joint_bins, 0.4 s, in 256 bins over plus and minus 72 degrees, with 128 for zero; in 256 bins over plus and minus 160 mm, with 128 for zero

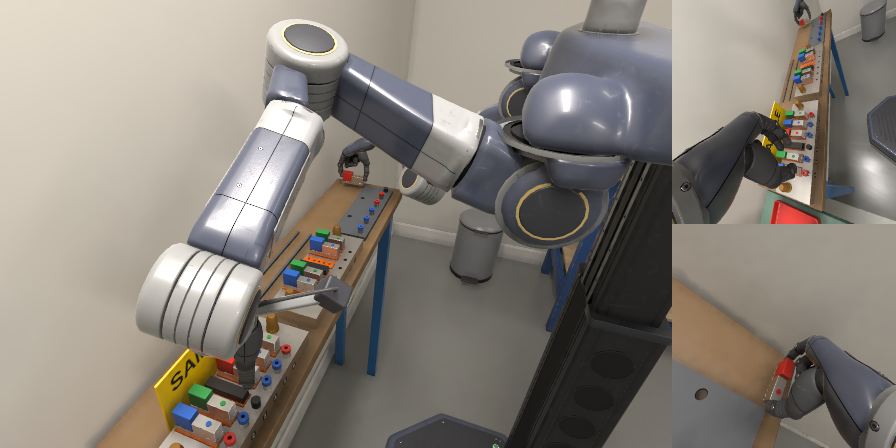R joints 15 43 45 71 2 -82 -57, 530 -484 30, 0 0 -100, 100 1 0, 43, tips 15 7 125, 14 85 125, 6 44 64, -10 41 57, -21 41 51. L joints 5 108 107 97 -90 -105 -152, 368 394 180, 0 0 -100, -57 82 0, 27, tips 15 -26 124, 24 -67 125, 6 -67 125, -10 -40 66, -21 -39 59. Torso joints 679. Base. Camera 156 661 581, 30 -80 -52, -93 -36 2

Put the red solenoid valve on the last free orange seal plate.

122 136 125 147 121 106 137 75 128 128 128 128 128 128 128 129 127 128 129 127 128 129 128 128 128 128 128 128 128 128 72 128 128 128 128 128 128 128 128 128 128 128 128 128 128 128 128 128 128 128
